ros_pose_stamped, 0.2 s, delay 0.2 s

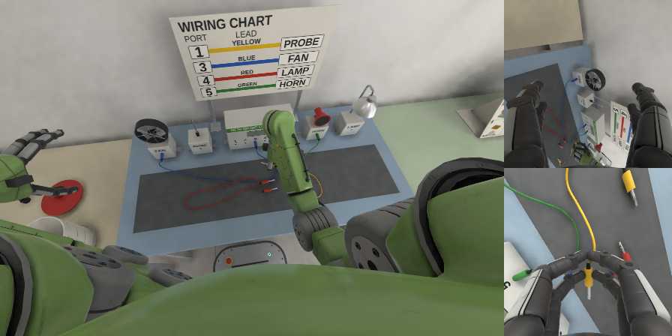R 443 -164 77, -4 -9 -100, -92 40 0, 0, tips 19 -7 144, 18 5 143, -18 12 146, -18 -11 146. L 396 439 349, 70 -11 -71, 69 -15 71, 126, tips 18 74 147, 18 -74 147, -18 -74 147, -18 74 147. Base. Head -9 63. Camera 94 -8 775, 45 -7 -89, -15 -99 0
right_pose: {position: {x: 0.4434, y: -0.1643, z: 0.0766}, orientation: {x: 0.546, y: -0.836, z: 0.028, w: 0.040}}
right_gripper: {position: 0.0000}
right_thumb: {thumb_x: 0.0186, thumb_y: -0.0072, thumb_z: 0.1441}
right_index: {index_x: 0.0184, index_y: 0.0048, index_z: 0.1431}
right_middle: {middle_x: -0.0184, middle_y: 0.0123, middle_z: 0.1464}
right_ring: {ring_x: -0.0184, ring_y: -0.0112, ring_z: 0.1462}
left_pose: {position: {x: 0.3963, y: 0.4392, z: 0.3487}, orientation: {x: 0.713, y: 0.587, z: 0.254, w: 0.287}}
left_gripper: {position: 0.1261}
left_thumb: {thumb_x: 0.0184, thumb_y: 0.0740, thumb_z: 0.1466}
left_index: {index_x: 0.0184, index_y: -0.0741, index_z: 0.1465}
left_middle: {middle_x: -0.0184, middle_y: -0.0741, middle_z: 0.1465}
left_ring: {ring_x: -0.0184, ring_y: 0.0741, ring_z: 0.1465}
base: {forward: 0.0000, left: 0.0000, turn_left: 0.000}
head: {pan: -0.149, tilt: 1.099}

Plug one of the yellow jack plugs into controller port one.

right_pose: {position: {x: 0.4622, y: -0.1239, z: 0.0758}, orientation: {x: 0.420, y: -0.907, z: 0.011, w: 0.027}}
right_thumb: {thumb_x: 0.0186, thumb_y: -0.0033, thumb_z: 0.1421}
right_index: {index_x: 0.0184, index_y: -0.0002, index_z: 0.1410}
right_middle: {middle_x: -0.0184, middle_y: -0.0017, middle_z: 0.1404}
right_ring: {ring_x: -0.0184, ring_y: 0.0036, ring_z: 0.1400}
left_pose: {position: {x: 0.3966, y: 0.4392, z: 0.3486}, orientation: {x: 0.713, y: 0.587, z: 0.254, w: 0.287}}
base: {forward: 0.0001, left: 0.0001, turn_left: 0.000}
